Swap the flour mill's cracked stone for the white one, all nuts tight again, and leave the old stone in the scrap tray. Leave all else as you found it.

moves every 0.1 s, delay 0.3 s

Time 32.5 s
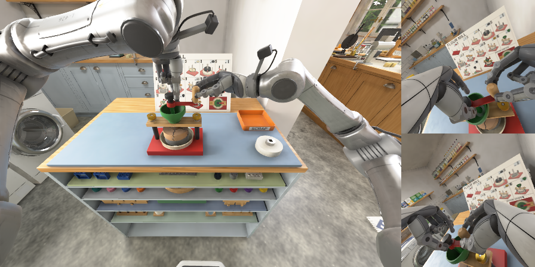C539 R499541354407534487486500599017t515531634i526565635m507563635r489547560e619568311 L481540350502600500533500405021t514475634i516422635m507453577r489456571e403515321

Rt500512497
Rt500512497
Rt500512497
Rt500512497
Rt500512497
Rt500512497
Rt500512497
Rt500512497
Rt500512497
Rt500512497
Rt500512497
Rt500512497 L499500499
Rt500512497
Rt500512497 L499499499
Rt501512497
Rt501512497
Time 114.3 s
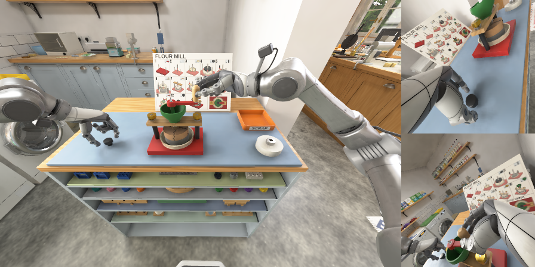C539 R499540354407534487486500599017t515531634i527565636m507563635r489547560e620568311 L410585348500600499435499424031t513482634i516417636m507453580r489456571e352519253

Rt497511497 L515461499500501500500
Rt497511497 L523461499500502500500
Rt497511497 L528462500500503500500
Rt497511497 L530465501500503500500
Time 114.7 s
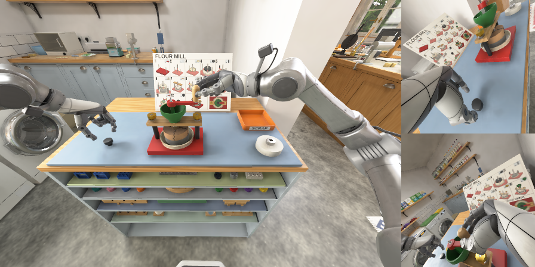C539 R499540354407534487486500599017t515531634i527565636m507563635r489547560e620568311 L412574348500600499434499425031t513482634i516417636m507453580r489456571e352517253

Rt497511497 L531465501500502500500
Rt497511497 L531465501500502500500e512483521
Rt497511497 L531465500500503500500
Rt497511497 L528467500500503500500
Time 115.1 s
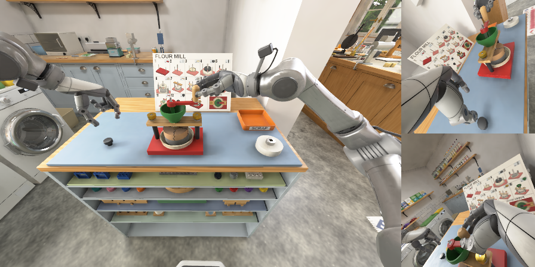C539 R499540354407534487486500599017t515531634i527565636m507563635r489547560e620568311 L423559348499600499432499427031t513482634i516417636m507453580r489456571e355513259

Rt497511497 L524471499
Rt497511497i498495498 L519477499500502499500
Rt497511497 L513484500
Rt497511497 L508490500500501500500
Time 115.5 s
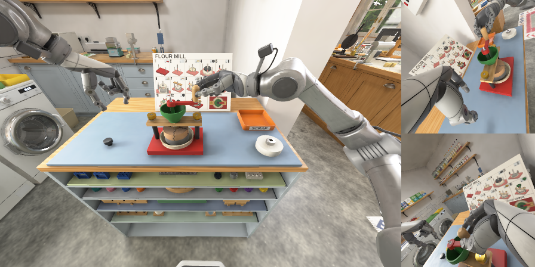C539 R499540354407534487486500599017t515531634i527565636m507563635r489547560e619568311 L435545349499600499429499430031t513482634i516417636m507453580r489456571e360506266

Rt497511497
Rt497511497
Rt497511497
Rt497511497
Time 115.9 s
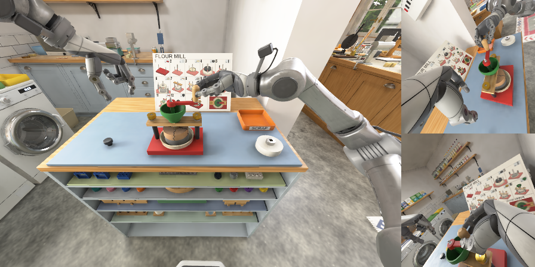C539 R499540354407534487486500599017t515531634i526565635m507563635r489547560e619568311 L440539349499600499428499431031t513482634i516417636m507453580r489456571e362504269

Rt497511497
Rt497511497
Rt497511497 L500500498
Rt497511497
Rt497511497
Rt497511497
Rt497511497
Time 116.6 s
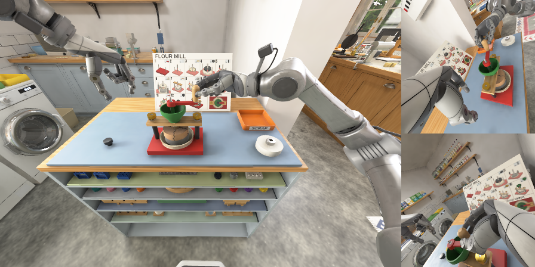C539 R499540354407534487486500599017t515531634i526565635m507563635r489547560e620568311 L439540349499600499428499431031t513482634i516417636m507453580r489456571e362504268

Rt497513496i499494498m499494497
R500498498t498519494i499491497m499492496
R500497498t498519494
R501495499t498519494i499490497m500491496
R501493499t498519494
R501492499t498519494i498491497m500492497
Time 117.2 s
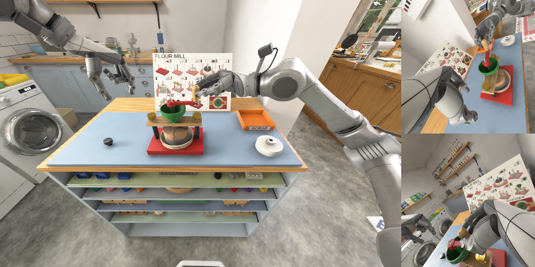C539 R499540354407534487486500599016t515531634i526565635m506563635r489547560e619567311 L439540349499600499428499431031t513482634i516417636m507453580r489456571e362504268

R500492498t498520494
R501492498t498520494
R501493499t498519494
R501493499t498519494
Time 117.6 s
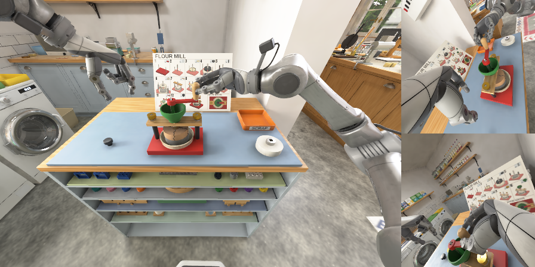C539 R499537354407534487486500599016t515531634i526565635m507563635r489547560e619566311 L439540349499600499428499431031t513482634i516417636m507453580r489456571e362504268

R500493499t498519494
R500492498t498519494
R500493498t498519494
R501493499t498519494
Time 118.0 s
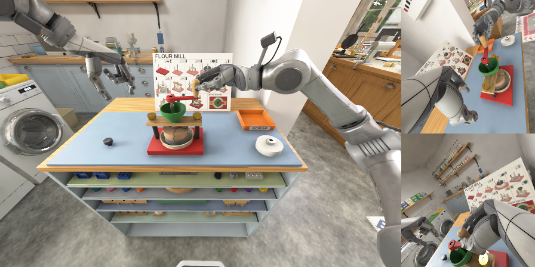C539 R499535354407534487486500599016t515531634i526565635m507563635r489547560e619564312 L439540349499600499428499431031t513482634i516417636m507453580r489456571e362504268

R501493499t498519494
R501492499t498519494
R500493499t498519494
R500495499t498519494
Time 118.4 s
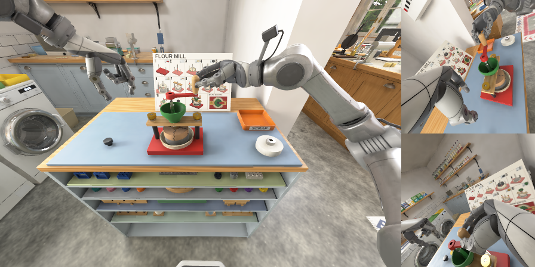C539 R499532354407534487486500599016t515531634i526565635m507563635r489547560e619563313 L439540349499600499428499431031t513482634i516417636m507453580r489456571e362504268

R500497499t498519494
Rt498519494
Rt498519494
Rt498519494
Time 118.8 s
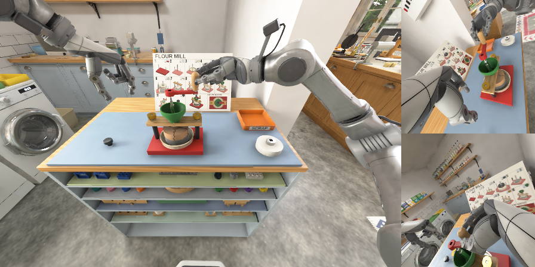C539 R499530354407534487486500599016t515531634i526565635m507563635r489547560e618561313 L439540349499600499428499431031t513482634i516417636m507453580r489456571e362504268

Rt498519494
Rt498519494e504493498
Rt498519494e512477493 Le502498501
Rt498519494e517464489
Rt498519494e515460487
Rt498519494e513463487
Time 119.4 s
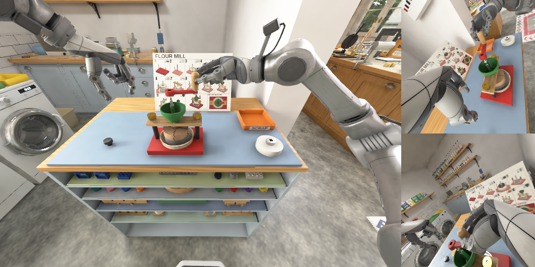C539 R499530354407534487486500599016t515531634i526565635m507563635r489547560e620557312 L439539349500600499428499431031t513482634i516417636m507453580r489456571e362504268

Rt498519494e510462487
Rt498519494e507464487
Rt498519494e504471490
Rt498519494
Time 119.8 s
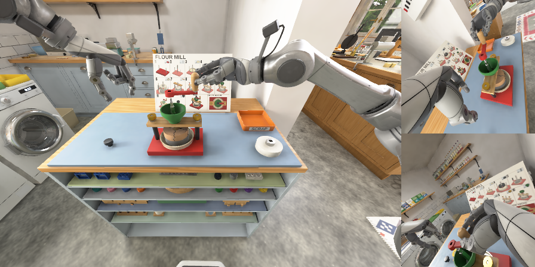C539 R499531354407534487486500599016t515531634i526565635m507563635r489547560e626541306 L439540349499600499428499431031t513482634i516417636m507453580r489456571e362504268

Rt498519494
Rt498519494
Rt498519494
Rt498519494
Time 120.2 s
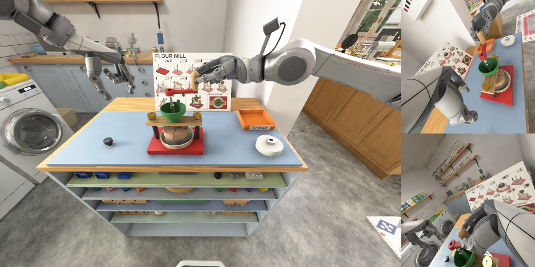C539 R499530354407534487486500599016t515531634i526565635m507563635r489547560e627533303 L439540349500600499428499431031t513482634i516417636m507453580r489456571e362504268

R503499499500501500500t498519494
R507499500500502500500t498519494
R515499503500504500500t497519494
R523499505500507500500t497519494
R532499507500510500500t497519494
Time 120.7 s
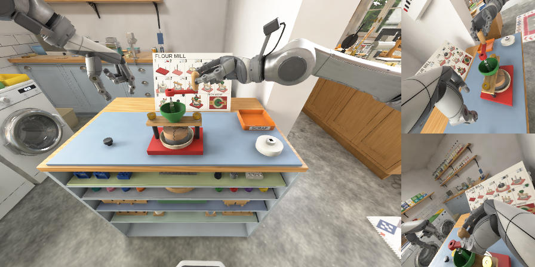C539 R500530354407534488487500599016t515531634i526565635m507563635r489547560e628532302 L439540349499600499428499431031t513482634i516417636m507453580r489456571e362504268

R537500508500511500500t497519494
R538502509500512500500t497519494e517491473
R535505509500514500500t497519494
R528508508500515500500t497519494
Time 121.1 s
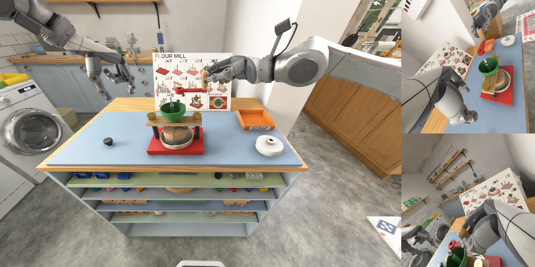C539 R510530357406534498498500600016t515531634i526565635m507563635r489547560e635530294 L439540349500600499428499431031t513482634i516417636m507453580r489456571e362504268

R521512508500515500500t497519494
R515516508500515499500t497519494
R510518508500515499500t497519494
R508518508500515500500t497519494
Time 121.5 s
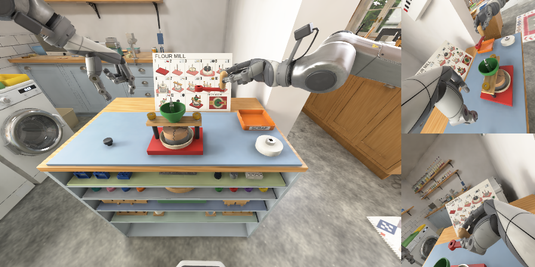C539 R523533362407533517518500598016t515531634i526565635m507563635r489547560e639527285 L439540349499600499428499431031t513482634i516417636m507453580r489456571e362504268

R507517509500515500500t497519494 L500499499
R507522508500515500500t497519494
R506529506500513499500t497519494
R504535504500510500500t497519494
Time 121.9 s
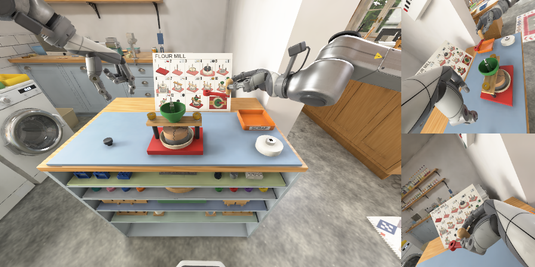C539 R528541367413533535537500593016t515531634i526565635m507563635r489547560e639530287 L439540349499600499428499431031t513482634i516417636m507453580r489456571e362504268

R502539502500506500500t497519494
R501539500t497519494
R500535499t497519494e498520506
R500527499t497519494
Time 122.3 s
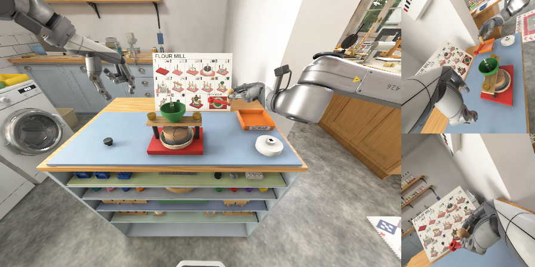C539 R531553370419533549552500585016t515532634i526565635m507563635r489547560e637538292 L439540349499600499428499431031t513482634i516417636m507453580r489456571e362504268

R500518499t497519494
R500509499t497519494
R500502499t497519494
R500500499500501500500t497519494
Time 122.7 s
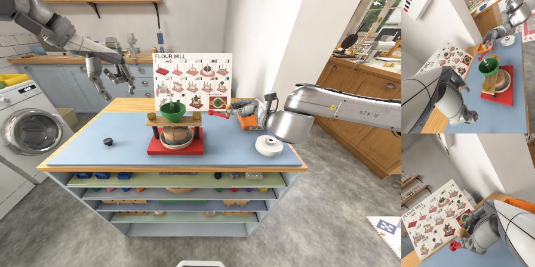C539 R531567371420534550553500585016t515532634i526565635m507563635r489547560e637545293 L439540349499600499428499431031t513482634i516417636m507453580r489456571e362504268

Rt497519494
Rt497519494
Rt497519494
R500504498t497519494
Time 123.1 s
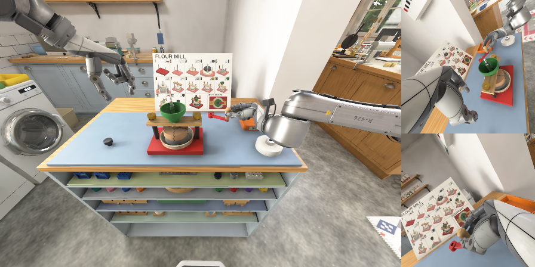C539 R531569371420534550553500585016t515532634i526565635m507563635r489547560e637546294 L439540349499600499428499431031t513482634i516417636m507453580r489456571e362504268

R501513499t497519494
R501520499t497519494
R500522499t497519494
R500517498t497519494
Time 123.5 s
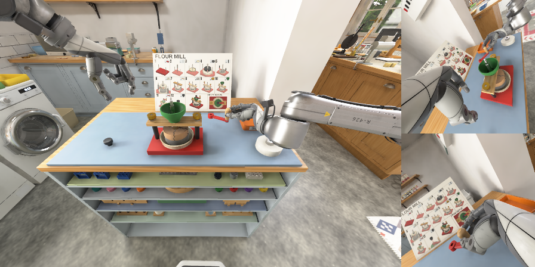C539 R531571371420534550553500585016t515532634i526565635m507562635r489547560e637548294 L439540349499600499428499431031t513482634i516417636m507453580r489456571e362504268

Rt497519494
Rt497519494
Rt497519494
R500499499t497519494
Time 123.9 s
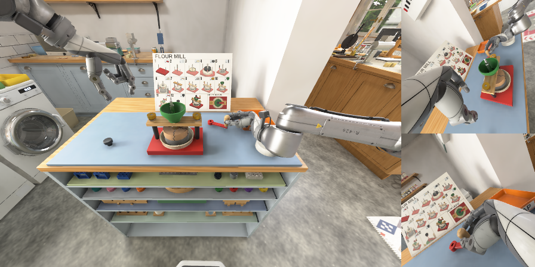C539 R531578370420534550553500585016t515532634i526565635m507562635r489547560e637553294 L439540349499600499428499431031t513482634i516417636m507453580r489456571e362504268

R500500499t497519494
R500501499t497519494
R500502499t497519494
R500503499t496519494
R500504499t496519494
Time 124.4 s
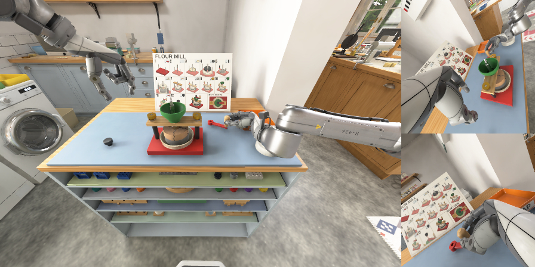C539 R531579370420534550553500585016t515532634i526565635m507562635r489547560e637553294 L439540349499600499428499431031t513482634i516417636m507453580r489456571e362504268

R500504499t496519494
R500503499t496519494
R500503499t496519494
R500504499t496519494
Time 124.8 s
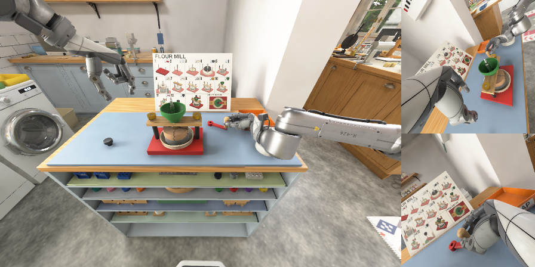C539 R531581371420534550553500585016t515532634i526565635m507562635r489547560e637554294 L439540349499600499428499431031t513482634i516417636m507453580r489456571e362504268

R500498499t496519494
R500498499t496519494
Rt496519494
Rt496519494
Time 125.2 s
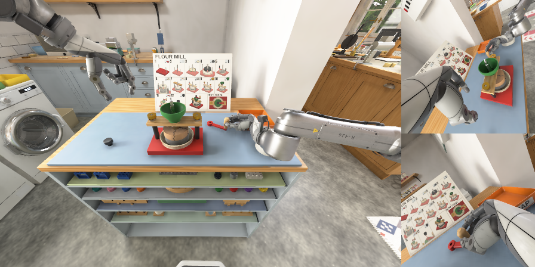C539 R531581371420534550553500585015t516532634i526565635m507562635r489547560e637555294 L439540349499600499428499431031t513482634i516417636m507453580r489456571e362504269

Rt496519494
Rt496519494
Rt498509498i499495499m500496499
Rt500499500i500499500m500499500
Ri500501500m500501500
hold
Rt500500499i500501500m500502500
Rt500499500i500501500
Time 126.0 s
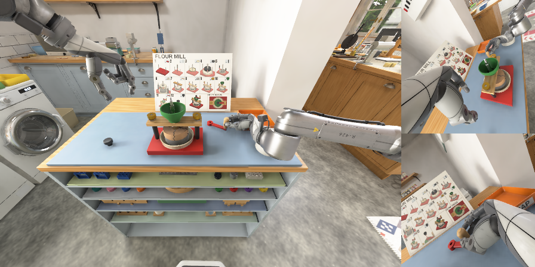C539 R531581371420534550553500585017t515530634i526565636m507563635r489547560e637555294 L439540349499600499428499431031t513482634i516417636m507453580r489456571e362504268

Rt499496500i500505500m500505500
Rt499493501i500510500m500512500r500498505
Rt498490500i500512500m500514500
Rt498490500i500511500m500513500r500499506
Rt499494500m500508500r500500505
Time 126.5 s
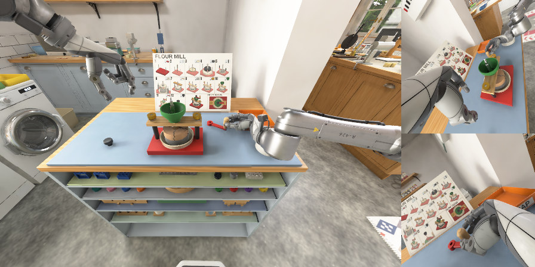C539 R531581371420534550553500585024t515528634i526570636m507567635r489547560e637555294 L439540349499600499428499431031t513482634i516417636m507453580r489456571e362504268

Rt500498500r500498506
Rt500501500r500498506
Rr500499504
Rr500500503
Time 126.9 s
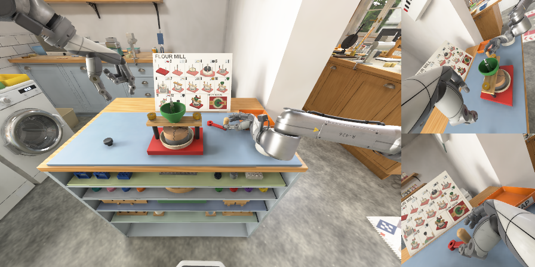C539 R531581371420534550553500585049t513517634i526582636m507582635r489545568e637555294 L439540349499600499428499431031t513482634i516417636m507453580r489456571e362504268

Rr500500501
hold
Rr500500499
hold
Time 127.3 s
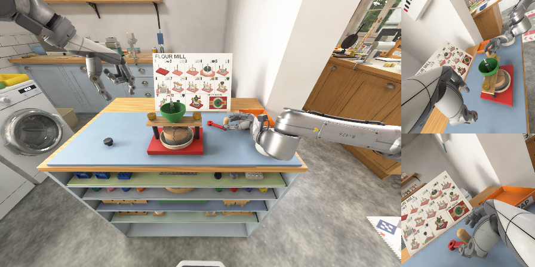C539 R531581371420534550553500585048t513518634i526582636m507583635r489543573e637555294 L439540349499600499428499431031t513482634i516417636m507453580r489456571e362504268

Rr500500499 Li500498500m500500501
Rr500500499 Lt499506501i501491501m499499512
Lt497516501i505481501m498487535
Lt496524499i506477499m499454550
Lt497521498i507481498m501440540
Lt498513498i505489498m502452518
Lm501475502
hold
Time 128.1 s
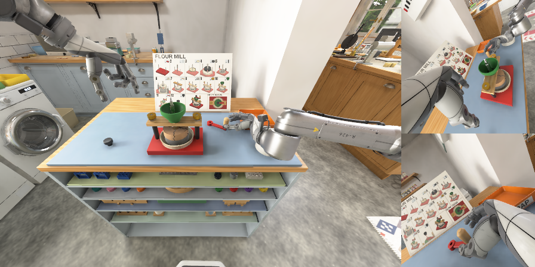C539 R531581371420534550553500585048t513518634i526582636m507583635r489543572e637555294 L439540349499600499428499431075t510501635i522395636m505425628r489456571e362504268

Lm500496499
R501497498 L501499499
R503494496 L502499499
R509487493500499500500 L505498499500499500500
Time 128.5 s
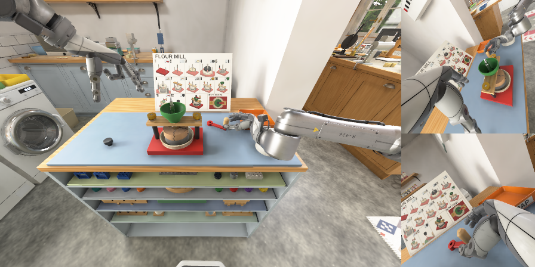C539 R531581371420534550553500585048t513518634i526582636m507583635r489543572e637555294 L439540349499600499428499431104t509510633i526387635m506388635r489456571e362504268

R515479489 L508497499500498500500
R516474486499498497500 L510496499500498500500
R510472486496496492500 L512495500500497500500
R504473488494495488500 L512496500500497500500
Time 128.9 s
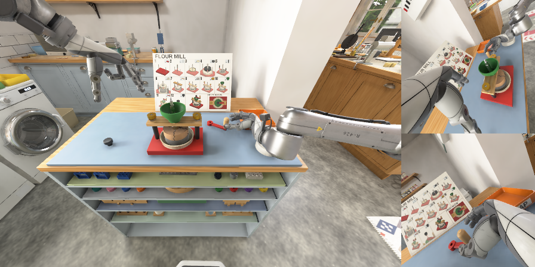C539 R534577369420534550553500585048t513519634i526582636m507583635r489543572e640550290 L441540349500600499429499430104t509510633i526387635m507387635r489456571e363503269

R499476490493494487500 L513496500501497500500
R496479490493494486500 L513496499501497500500
R495479490493494486500 L513495499500497500500
R496479490493494486500 L514496499500498500500
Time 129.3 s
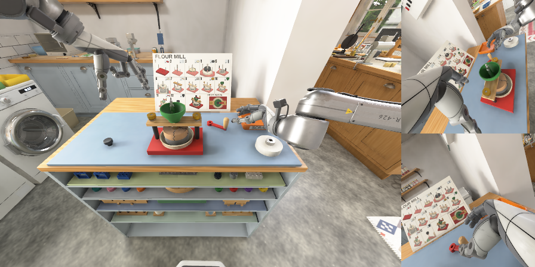C539 R537567364423546544549499587048t513519634i526582636m507583635r489543572e641536285 L445538350499600499431499427104t509510633i526387635m507387635r489456571e365501272

R497479490493494486500 L513496500500497500500
R496480490494493486500e491479505 L513496500500497500500
R495482491495493486500 L513496500500497499500
R494486492496492486500 L513497499501497499500
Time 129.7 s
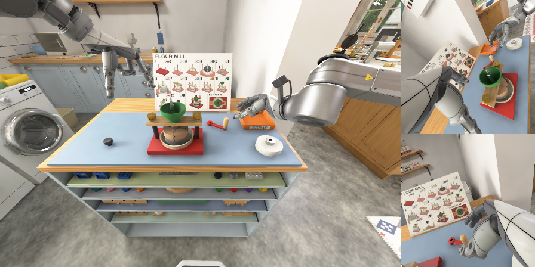C539 R536560359430564532541499591048t513519634i526582636m507583635r489543572e639526285 L451537350499600499434499425104t509510633i526387635m507387635r489456571e368499275

R493489494497490487500 L513498499501497500500
R493491496499489488500 L513498500500498500500
R493493497500488488500 L513498500500498500500
R493494497500488488500 L514498500500497500500e510493507
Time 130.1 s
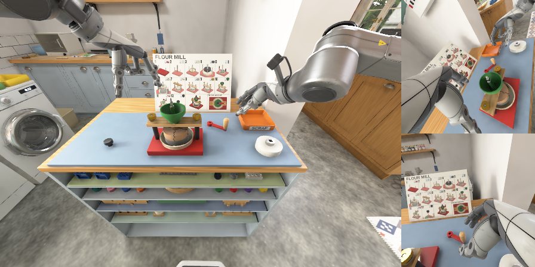C539 R534554356442579521531498595048t513519634i526582636m507583635r489543572e635520288 L456536350500600499438499422104t509510633i526387635m507387635r489456571e370497278

R492493496500489488500 L513499499500497500500
R492493496500489489500 L513500499500498500500
R492493496500489489500 L513501499501498500500
R492494496500489488500 L513503499501498500500
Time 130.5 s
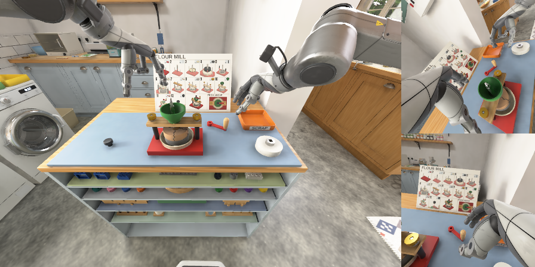C539 R532552354454588511514495599048t513519634i526582636m507583635r489543572e631518292 L462535350499600499441499419104t509510633i526387635m507387635r489456571e374494280

R492493496500489488500 L513504499500498500500
R492494495500488488500 L512504499500498499500
R492493495500489488500 L512504499500498499500
R492493495500489488500e485490510 L512505499500498500500
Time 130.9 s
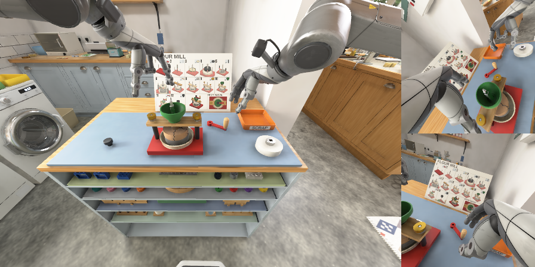C539 R529549353468595505498494600048t513519634i526582636m507583635r489543572e626515297 L467536351499600499443499418104t509510633i526387635m507387635r489456571e377492284

R492493496500489488500 L512506499500498500500
R493495496500490489500 L512505498501498500500e510495507
R493495496500491490500 L511504498500498500500
R495496496500492492500 L509503498500498500500
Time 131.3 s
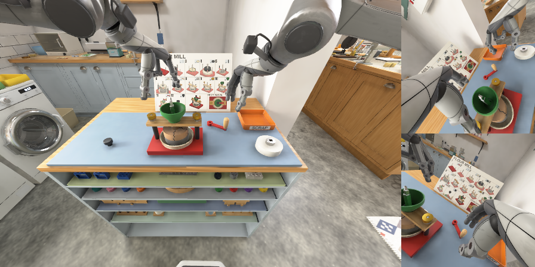C539 R527547351485599501480496598048t513519634i526582636m507583635r489543572e621511300 L472538351499600499446499416104t509510633i526387635m507387635r489456571e381491287

R497497497500495494500 L506502499
R498498499500498497500 L503501499
R499498499500499499500
hold
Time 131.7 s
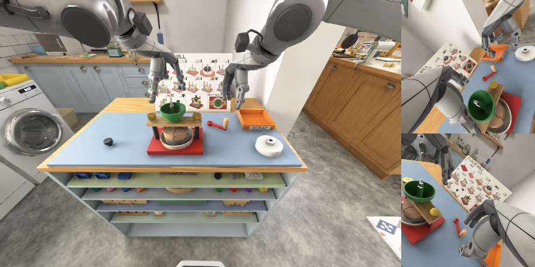C539 R525546350498600500468500595048t513519634i526582636m507583635r489543572e616509303 L477541350499600499448499414104t509510633i526387635m507387635r489456571e383489288

L500499499
hold
L500501499
L500503499
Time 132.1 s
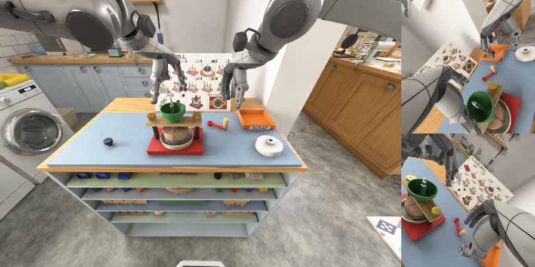C539 R524545350500600500467500594048t513519634i526582636m507583635r489543572e616508303 L477541351500600499448499414104t509510633i526387635m507387635r489456571e383489289

L500509499
L500516499
L500520498
L501522498
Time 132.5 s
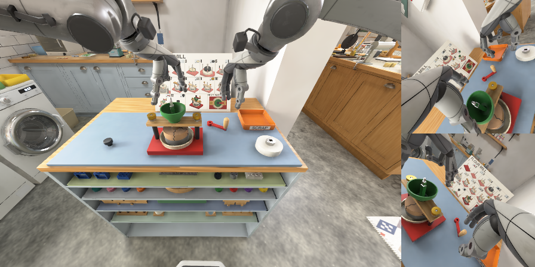C539 R524545350500600500467500594048t513519634i526582636m507583635r489543572e616508303 L477543351500600499448499414104t509510633i526387635m507387635r489456571e383490289

L501518498
L501513498
L500506499
L500502499
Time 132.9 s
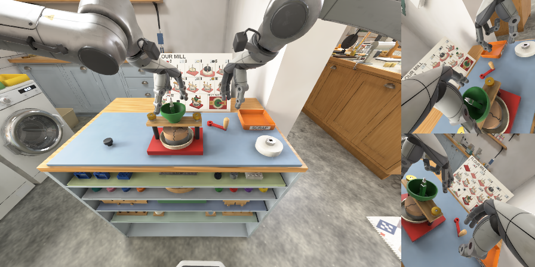C539 R524545350500600500467500594048t513519634i526582636m507583635r489543572e616508303 L477551350499600499448499414104t509510633i526387635m507387635r489456571e383493291

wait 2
Lt501495501i500504501m500504500
Lt501493501i500505501m500505500
Li500505500m500505500
Lt501496500i500504500m500505500
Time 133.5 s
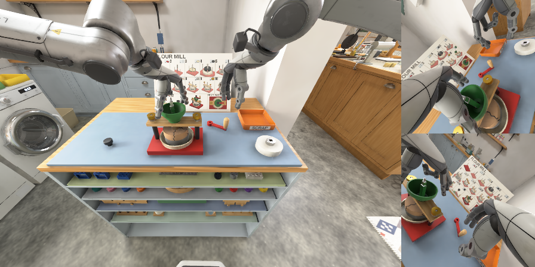C539 R524545350500600500467500594048t513519634i526582636m507583635r489543572e616508303 L477553350500600499448499414104t509509633i526389635m507388635r489456571e382494292

Lt501497499i500504499m500505500
Lt501497500i500504500m500505500
Lt501496500i500504500m500505500
Lt501494500i500506500m500505500
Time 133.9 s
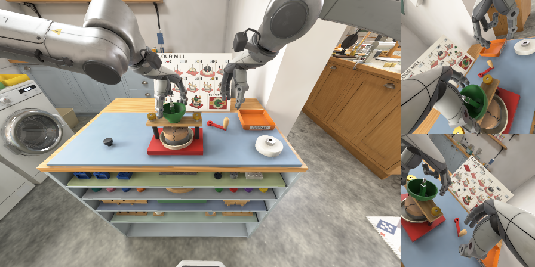C539 R524545350500600500467500594048t513519634i526582636m507583635r489543572e616508303 L477553350500600499448499414090t510501634i525396636m507395635r489456571e382494292

Lt501495500m500505500
Lt500501500i500505500m500505500
Lt500502500i500501500m500501500
Lt500494500i500502500m500501500r500500499
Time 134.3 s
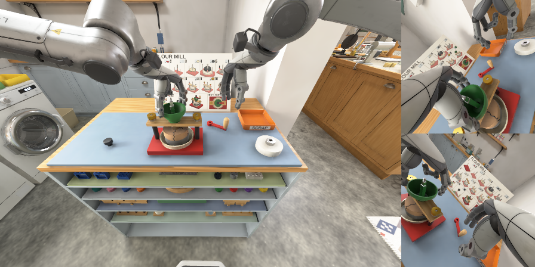C539 R524545350500600500467500594048t513519634i526582636m507583635r489543572e616508303 L477553350500600499448499414079t511496634i525402635m506401635r489456571e382494292

Lt501488500i500504500m500503500r500500497
Lt501487500i500505500m500505500
Lt500488501i500507501m500506500r500500497
Lt500489501r500500497
Lt500489500i499507500r500500497
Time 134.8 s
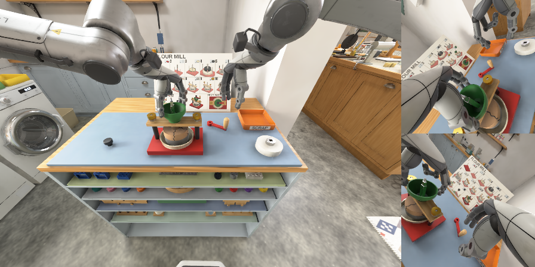C539 R524545350500600500467500594048t513519634i526582636m507583635r489543572e616508303 L477553350500600499448499414077t511496634i526403635m506402635r489456569e382494292

Lt500488500r500500497
Lt500488500r500499497
L500498499t500488500r500499497
L500497499t500488500r500499497
